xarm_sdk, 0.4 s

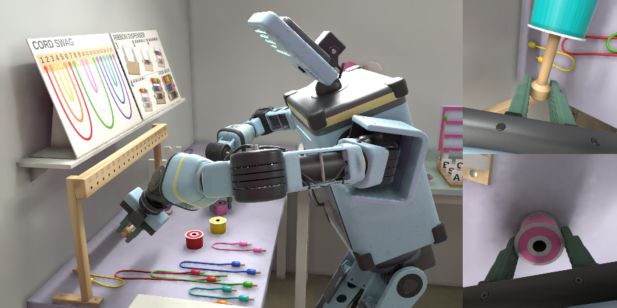R 372 -328 28, -1 -1 -100, -97 -26 1, 58. L 636 128 163, 60 -30 -74, -69 29 -67, 24. Base. Camera 432 1195 685, -7 -96 -29, -100 7 -2
right.set_servo_cartesian([372.1, -327.8, 27.7, 179.2, -0.2, -75.1])
right.set_gripper_position(446)
left.set_servo_cartesian([636.0, 128.3, 162.6, -138.2, -1.8, -114.6])
left.set_gripper_position(185)
base.move(0.0, 0.0, 0.0)

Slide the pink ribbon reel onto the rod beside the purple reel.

right.set_servo_cartesian([372.3, -327.8, 36.7, 179.2, -0.2, -75.0])
right.set_gripper_position(363)
left.set_servo_cartesian([635.8, 128.3, 162.7, -138.2, -2.1, -114.6])
left.set_gripper_position(0)
base.move(0.0, -0.2, 0.0)
